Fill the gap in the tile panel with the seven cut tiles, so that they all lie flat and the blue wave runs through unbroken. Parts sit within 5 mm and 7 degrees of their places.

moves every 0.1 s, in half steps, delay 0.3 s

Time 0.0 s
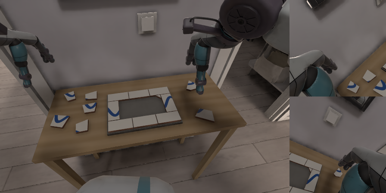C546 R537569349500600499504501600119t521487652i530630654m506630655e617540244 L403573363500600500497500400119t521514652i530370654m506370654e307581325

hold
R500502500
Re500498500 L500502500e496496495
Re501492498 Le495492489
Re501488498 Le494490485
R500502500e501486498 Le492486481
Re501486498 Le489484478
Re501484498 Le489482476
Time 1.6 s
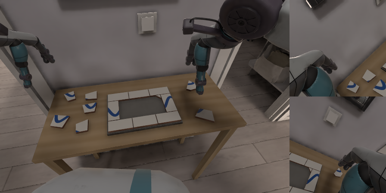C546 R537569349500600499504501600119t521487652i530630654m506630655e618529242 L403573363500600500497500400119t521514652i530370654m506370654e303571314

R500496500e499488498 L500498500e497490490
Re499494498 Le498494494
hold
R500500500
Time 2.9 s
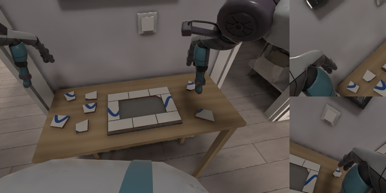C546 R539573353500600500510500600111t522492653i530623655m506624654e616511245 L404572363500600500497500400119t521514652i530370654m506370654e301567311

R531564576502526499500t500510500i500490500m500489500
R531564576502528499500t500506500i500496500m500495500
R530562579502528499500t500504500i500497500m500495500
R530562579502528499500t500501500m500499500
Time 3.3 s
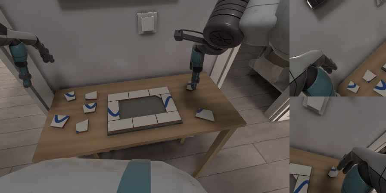C546 R545586369500600499528501596084t522506653i530610655m506610654e609495262 L403573363500600500497500400119t521514652i530370654m506370654e301567311

R529562577502528499500t500508500i500494500m500497500
R527562571504526501500t500502500i500499500
R526560565504524501500t500502500i500499500
R519552549502518499500t500498500
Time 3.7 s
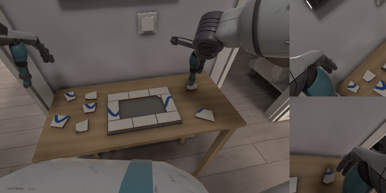C546 R552599385500600498548501588074t522511653i530606655m506605655e600491283 L403573363500600500497500400119t521514652i530370654m506370654e301567311

R511542530502512499500
R506528515
R503516503
R502506499
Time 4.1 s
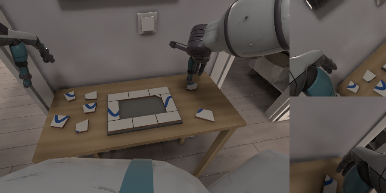C546 R556612398499600499561501579070t522513653i530604655m506603655e595495297 L403573363500600500497500400119t521514652i530370654m506370654e301567311

R500502500
L500500500
hold
R500502500
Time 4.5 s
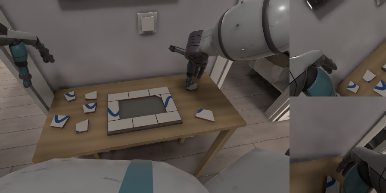C546 R557615399500600500562500579070t522513653i530604655m506603655e594496298 L403573363500600500497500400119t521514652i530370654m506370654e301567311

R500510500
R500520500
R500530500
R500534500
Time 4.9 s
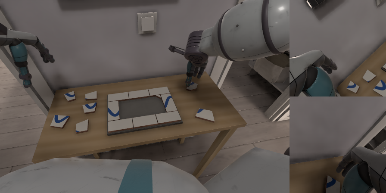C546 R557616399500600500562500579070t522513653i530604655m506603655e594496298 L403573363500600500497500400119t521514652i530370654m506370654e301567311

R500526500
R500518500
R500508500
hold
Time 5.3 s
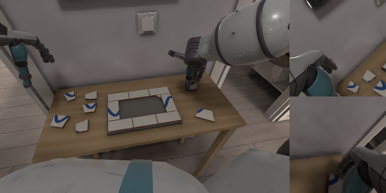C546 R557622399500600500562500579070t522513653i530604655m506603655e594499301 L403573363500600500497500400119t521514652i530370654m506370654e301567311

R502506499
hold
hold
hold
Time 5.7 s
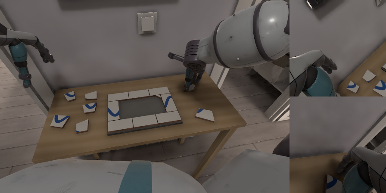C546 R557623399499600500562501579071t521513653i530604655m506603655e594500301 L403573363500600500497500400119t521514652i530370654m506370654e301567311

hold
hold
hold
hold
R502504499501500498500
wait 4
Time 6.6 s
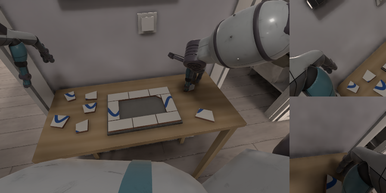C546 R557623399500600500562500579071t521512653i530604655m506603655e593500301 L403573363500600500497500400119t521514652i530370654m506370654e301567311

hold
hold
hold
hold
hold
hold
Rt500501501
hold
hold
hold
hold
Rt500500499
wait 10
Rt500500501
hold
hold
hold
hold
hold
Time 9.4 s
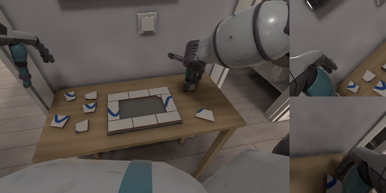C546 R557623399500600500562500579070t521513654i530604655m506603655e593500301 L403572363500600500497500400119t521514652i530370654m506370654e301567311

hold
Rt501499500
hold
R501502498
R501494498
R498482499500498500500
R490468495500496500500
R483464491500492500500t499500500
R480472489500492500500
R485484492500494500500
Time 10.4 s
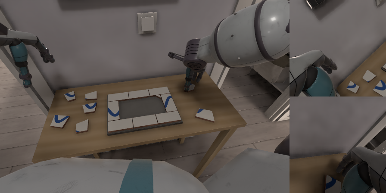C546 R556620399500600500561500579071t522512654i530604655m506603655e594498299 L404573363500600500497500400119t521514652i530370654m506370654e301567311

R493496496500496500500
R498500501
hold
hold
